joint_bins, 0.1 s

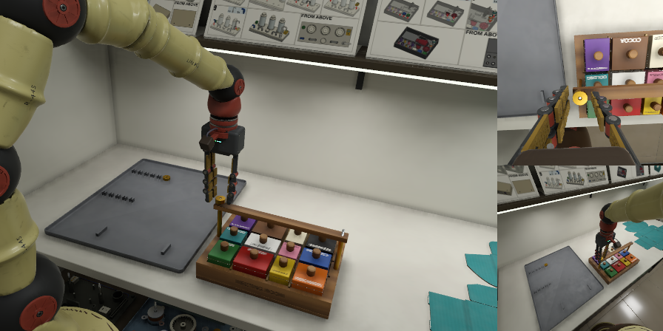R joints -9 -5 27 97 0 61 -16, 511 74 1042, -1 0 -100, 41 -91 0, 38. Torso joints 146. Base. Camera -55 -549 1545, 65 61 -45, 71 -70 6

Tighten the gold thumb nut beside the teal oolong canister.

129 127 128 129 129 127 104 73 128 128 128 128
